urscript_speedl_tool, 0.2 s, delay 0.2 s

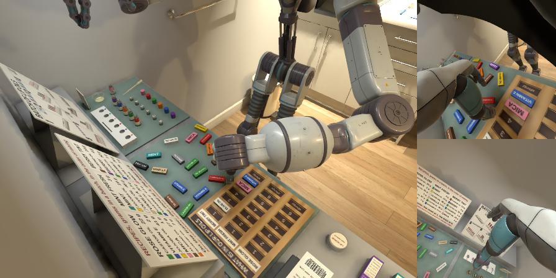R -277 236 710, 0 100 0, -71 0 -70, 119, tips 21 -13 152, 30 130 154, 6 130 155. L 27 702 537, -1 100 0, 24 0 -97, 44, tips 21 -14 153, 21 -102 155, 8 -54 93. Camera 782, -3 71 70, 100 4 0

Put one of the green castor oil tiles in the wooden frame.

speedl(in_tool([0.001, 0.000, 0.000, 0.00, 0.00, 0.00]), a=5) # right
rq_move(0) # right
set_thumb([0.000, 0.000, 0.000]) # right
set_index([0.000, 0.000, 0.000]) # right
set_middle([0.000, 0.000, 0.000]) # right
speedl(in_tool([-0.204, -0.094, 0.003, 0.00, 0.00, 1.52]), a=5) # left
rq_move(160) # left
set_thumb([0.000, 0.000, 0.000]) # left
set_index([0.000, 0.000, 0.000]) # left
set_middle([0.000, 0.000, 0.000]) # left
